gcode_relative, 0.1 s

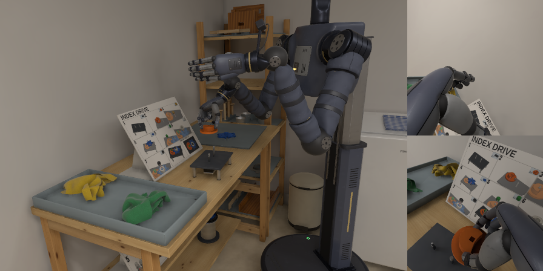R 505 -61 1029, 14 45 -88, 95 -30 0, 26, tips 15 17 124, 15 72 125, 6 45 63, -10 42 56, -22 42 51. L 551 179 1309, 45 -89 -9, -89 -46 5, 96, tips 15 12 123, 21 -106 124, 4 -106 125, -13 -107 122, -28 -104 102. Base. Camera 750 1164 1375, -17 -94 -30, -98 19 -5

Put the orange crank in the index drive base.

T1 G91 G1 X4.4 Y18.1 Z-4.3 A0.0 B0.0 C0.0 S11.2
